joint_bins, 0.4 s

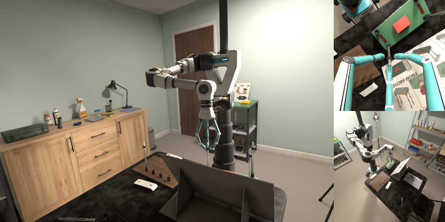R joints 80 15 -103 114 73 -80 71, 434 91 930, 3 2 -100, 86 50 3, 27, tips 0 -20 200, 17 10 199, -17 10 199. Torso joints 471. Camera 1170 476 1307, -74 -64 -22, -64 76 -8

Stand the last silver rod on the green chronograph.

143 141 137 145 136 124 129 48 128 126 128 130 129 129 125 130 129 128
